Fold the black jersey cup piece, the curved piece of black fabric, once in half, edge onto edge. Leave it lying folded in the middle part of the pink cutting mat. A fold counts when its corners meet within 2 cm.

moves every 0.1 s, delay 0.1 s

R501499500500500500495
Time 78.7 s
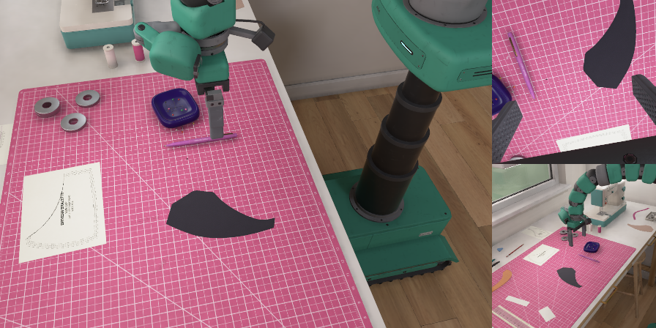C550 R489629386500600500521500402110e532536418

hold
R502499499500498500489
R503501498500496500500
R504503497500495500495
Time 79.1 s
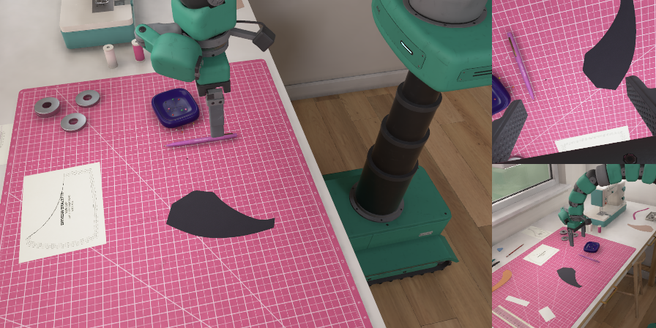C550 R489629385500600500522500402099e532536418

R505505495500493500500
R507507493500491500494
R508509492500489500500
R508510492500488500495
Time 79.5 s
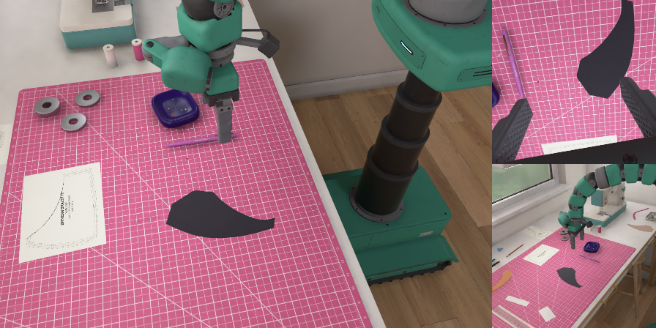C550 R491633383500600500534500406088e533537416

R509512491500486500500
R510513490500485500494
R511514489500485500500
R512515489500484500495
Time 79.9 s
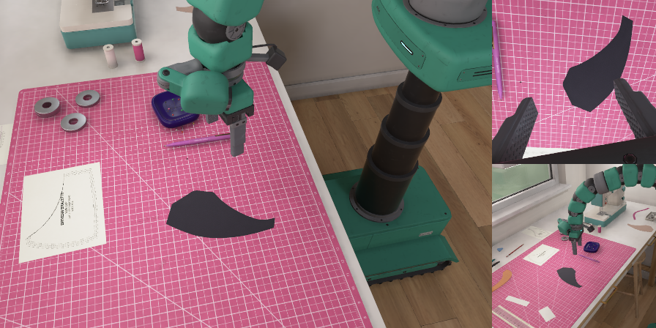C550 R495638379500600500553500415077e534540413

R513516489499483500500
R512515489499483500495
R511514488499483500500
R511515487500482500494
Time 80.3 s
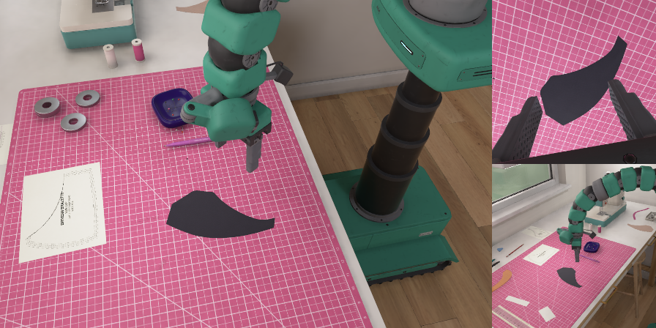C550 R500646374500600500572500431067e536544408

R511514488500483500500
R512514487500483500495
R513513488499483501500
R512513489499484501494
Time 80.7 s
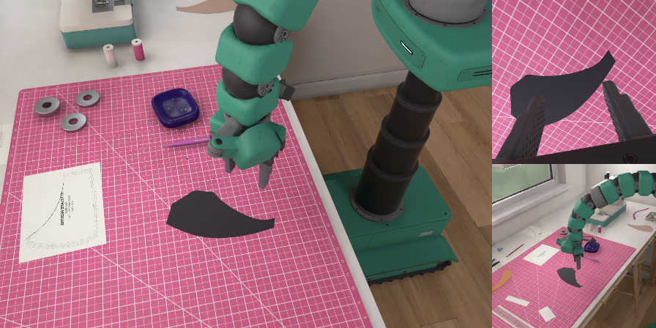C550 R504652369501600501586500449056e538549403

R510512490500486500500
R509513491500487499495
R509512492500487500500
R508510493500489500494
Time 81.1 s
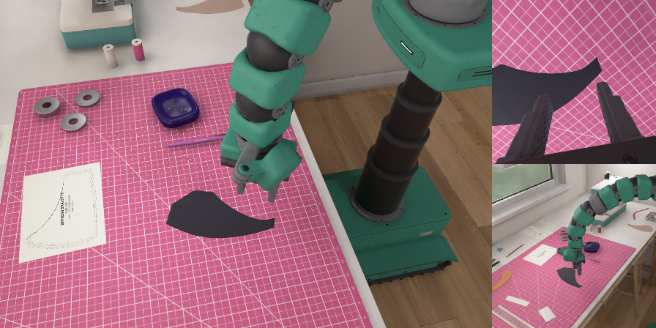C550 R509659364500600500596500471045e540553399

R507508493500490500500
R505505495499492500495
R504502496499494500500
R503501498
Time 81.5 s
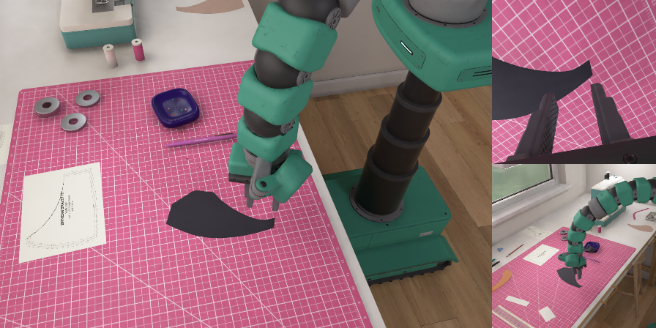C550 R511663362500600500599500485034e541557396

R501500499500498500500
hold
hold
hold
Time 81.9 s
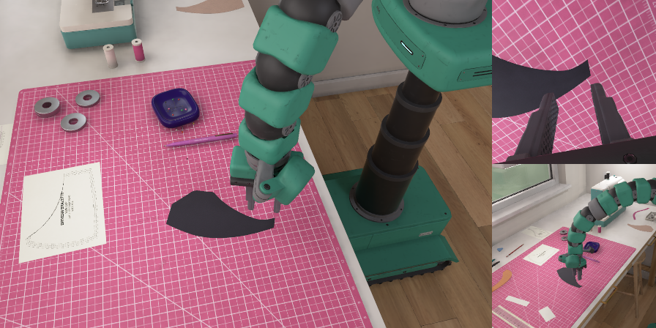C550 R512664361500600500599500488034e542557395

hold
R501498500
R501496500
hold
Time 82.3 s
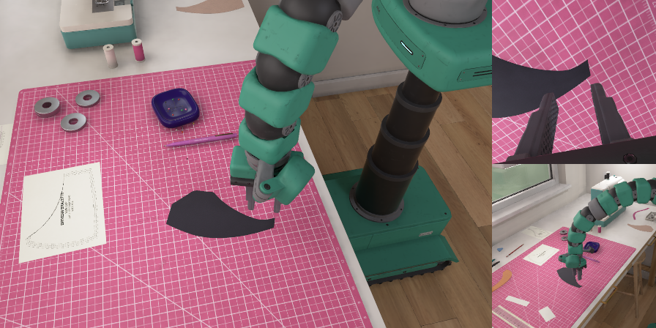C550 R512664361500600500599500488034e542557395

hold
hold
R501501500500500500503
R501503501
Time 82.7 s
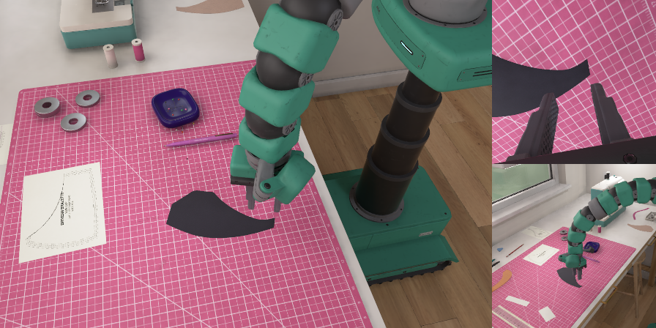C550 R512663361500600500599500488034e542557395

R501507501
R501510502500501500493
R502513502
R502515502500501501494
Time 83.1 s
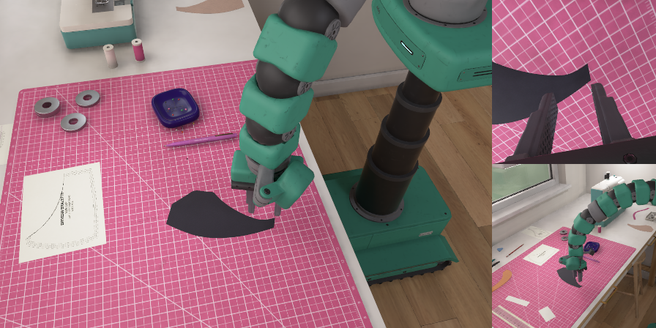C550 R512667361500600500599500487035e541559395

R502515501
R502514502
R502510501
R501506500
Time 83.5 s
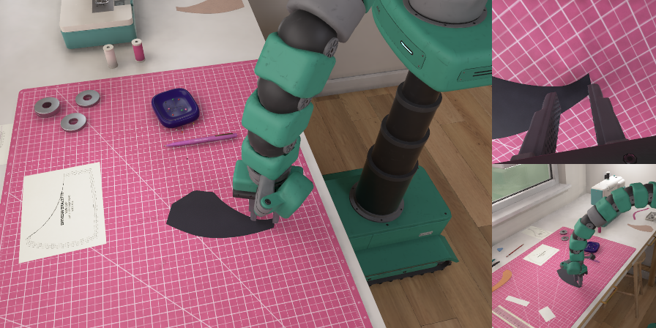C550 R513673362500600500599500486029e541564394

R501502500499500500503
hold
R501498500500500500500
R500498500500500500496
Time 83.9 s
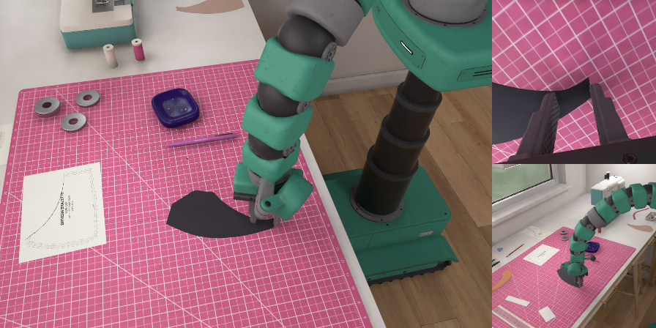C550 R513675362500600500599500486032e540565393

R500498500
hold
hold
hold
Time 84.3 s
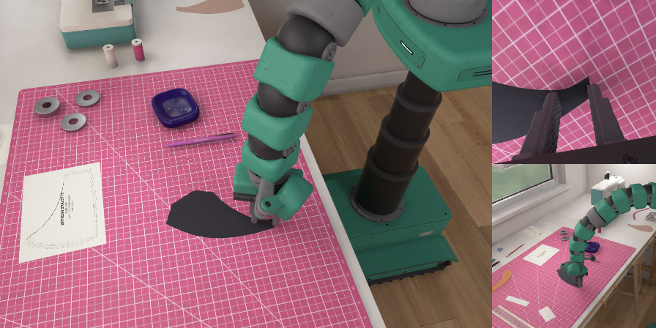C550 R513675362500600500599500486028e540565393

R501499500
R501500500
R500501500
R499502500
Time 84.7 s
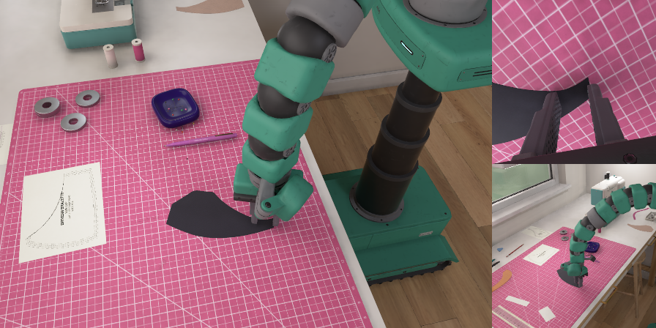C550 R513676362500600500599500486028e540565393

R500502500
R500502500
hold
R500500500
